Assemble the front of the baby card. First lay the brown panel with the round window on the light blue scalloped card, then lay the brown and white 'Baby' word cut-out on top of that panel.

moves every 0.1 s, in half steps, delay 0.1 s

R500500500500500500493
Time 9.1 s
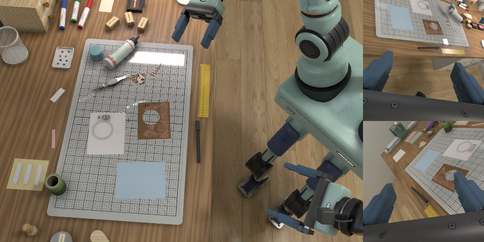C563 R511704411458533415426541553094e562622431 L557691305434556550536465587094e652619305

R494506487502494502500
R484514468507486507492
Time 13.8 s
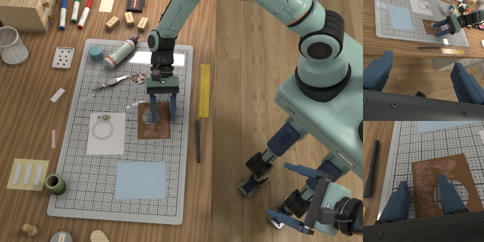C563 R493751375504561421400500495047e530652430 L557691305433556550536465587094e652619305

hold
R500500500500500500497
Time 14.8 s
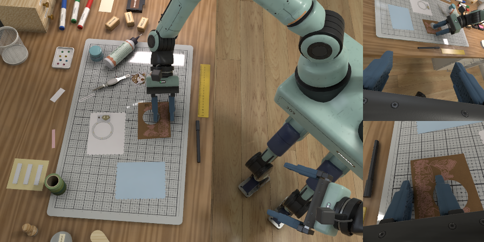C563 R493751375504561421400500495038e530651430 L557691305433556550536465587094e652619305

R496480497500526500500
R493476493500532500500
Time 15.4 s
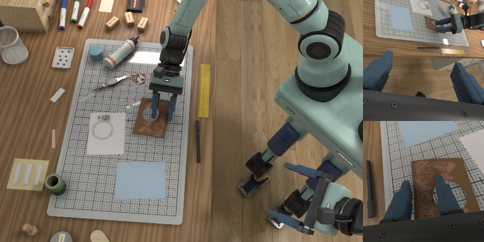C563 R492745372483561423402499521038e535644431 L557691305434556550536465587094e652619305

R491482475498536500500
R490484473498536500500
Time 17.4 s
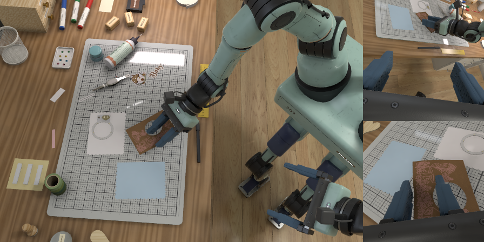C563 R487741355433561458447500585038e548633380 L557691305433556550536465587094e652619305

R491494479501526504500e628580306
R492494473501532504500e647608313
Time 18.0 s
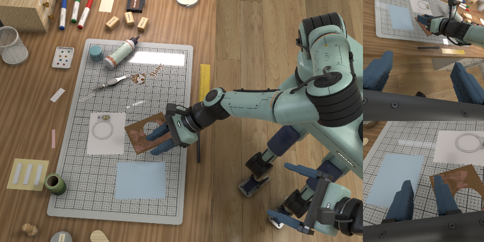C563 R485740348424560476470500595031e578654339 L557692305434556550536465587094e652619305

hold
hold
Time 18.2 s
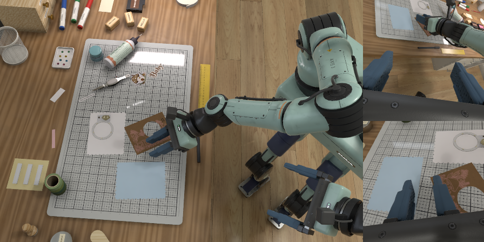C563 R485740347422560480475500597031e584658335 L557692305434556550536465587094e652619305

hold
R507490523500492500509e498504498
R512484549500486498518e484502502
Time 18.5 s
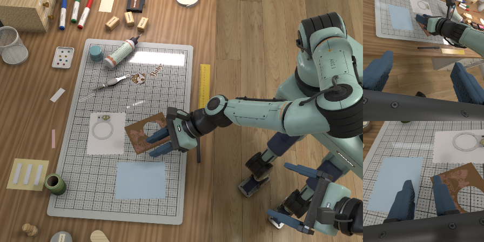C563 R485740347422560481476500597031e584659335 L557691305433556550536465587094e652619305

R513496565500478498500
R508520561499474496503
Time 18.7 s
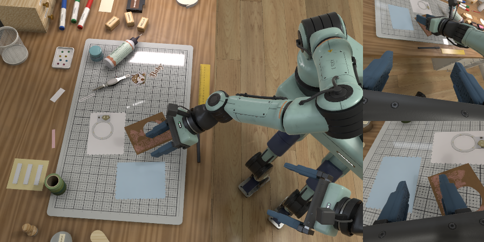C563 R485739349422560479473499596049e584659335 L557691305433556550536465587094e652619305

R501538540500476498500
R496544519500480498500
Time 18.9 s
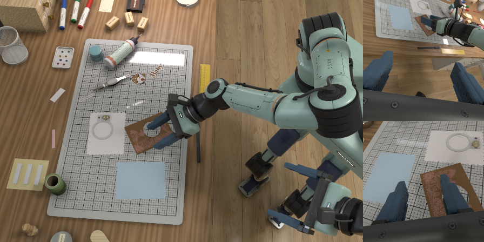C563 R486739356425560472465500594052e579660336 L557691305433556550536465587094e652619305

R496532503
hold
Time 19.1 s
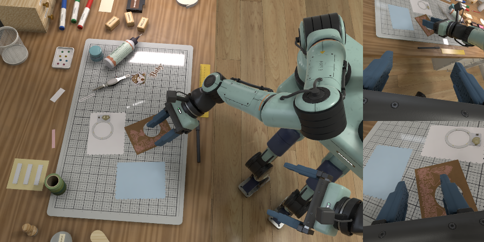C563 R486743359428561468459500591052e573664336 L557691305433556550536465587094e652619305

R498504500500498500500
hold
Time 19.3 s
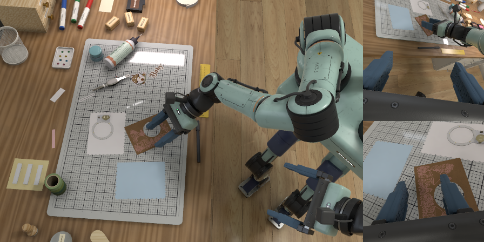C563 R486745359428561466457500590052e571666336 L557691305433556550536465587094e652619305

hold
R500502500
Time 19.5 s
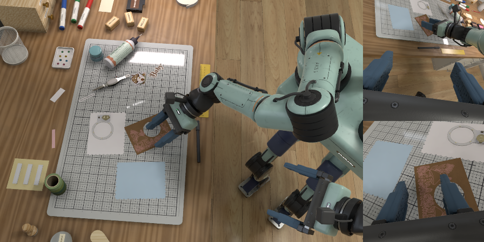C563 R486745359428561466457500590052e571666336 L557691305433556550536465587094e652619305

R500504500
R498508498
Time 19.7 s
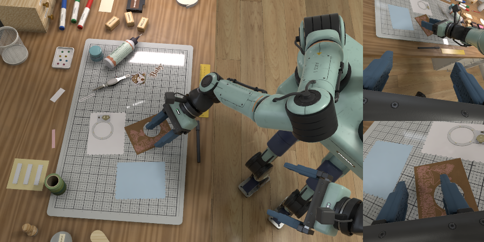C563 R486745359429561466457500590052e571666336 L557691305433556550536465587094e652619305

R496512499500498500500
R496512499
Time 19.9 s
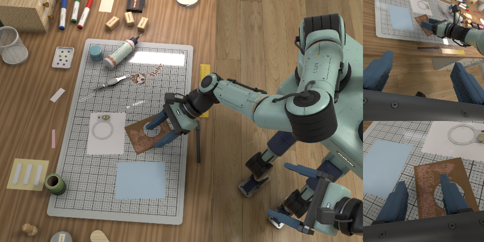C563 R486746359429561466457500590052e571666336 L557691305433556550536465587094e652619305

R496512499
R496512499
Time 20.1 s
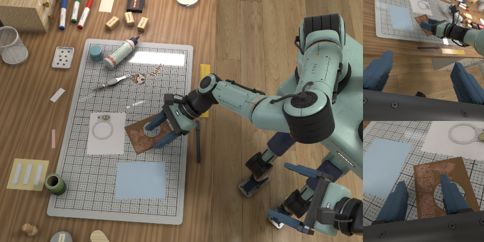C563 R485747358429561465456500590052e570667336 L557691305433556550536465587094e652619305

R496512499500498500500
R496512499
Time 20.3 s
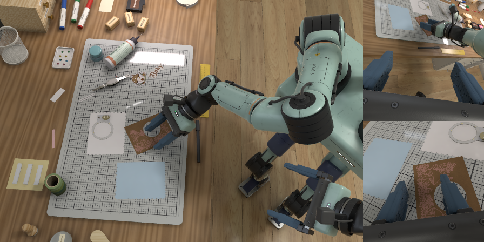C563 R485748358429561465456500590052e569668336 L557691305433556550536465587094e652619305

R498512498
R500510500
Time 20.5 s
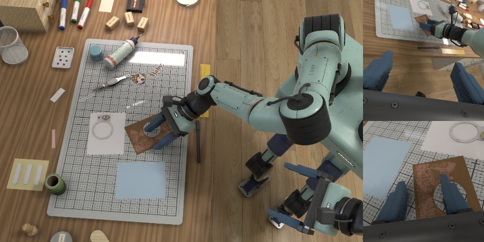C563 R484749358429561464455500589052e569669336 L557691305433556550536465587094e652619305

R500510500
R500508500
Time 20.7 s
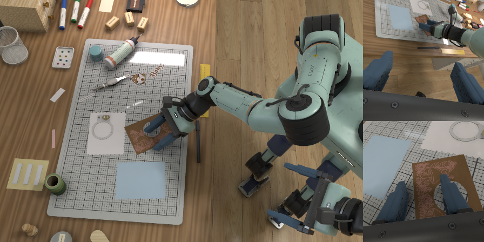C563 R484750358429561464455500589052e568670336 L557691305433556550536465587094e652619305

R500508500
R500508500
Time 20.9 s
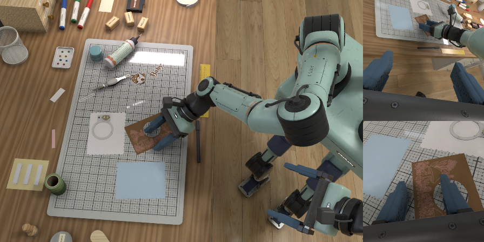C563 R484751358429561464455500589052e568671336 L557691305433556550536465587094e652619305

R500500500
hold
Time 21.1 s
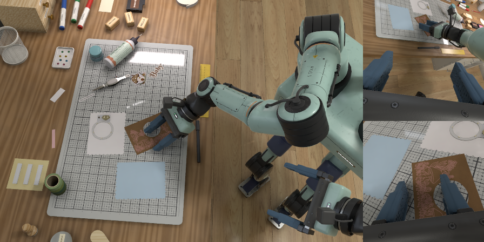C563 R484751358429560464455500589052e568671336 L557691305433556550536465587094e652619305

hold
hold
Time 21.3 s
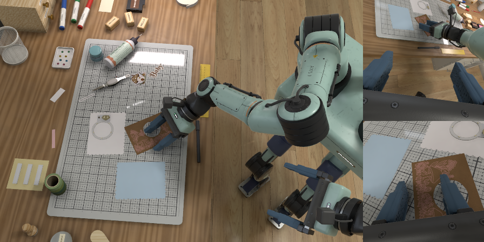C563 R484751358429561464455500589052e568671336 L557692305433556550536465587094e652619305

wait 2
R500500500500500500497
hold
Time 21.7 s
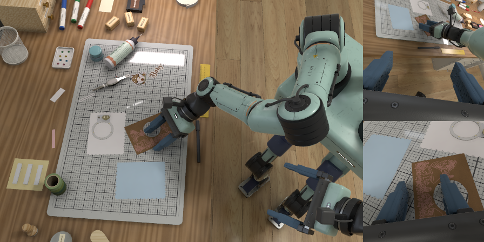C563 R484751358429561464455500589052e568670336 L557691305433556550536465587094e652619305

hold
R500500500500500500497
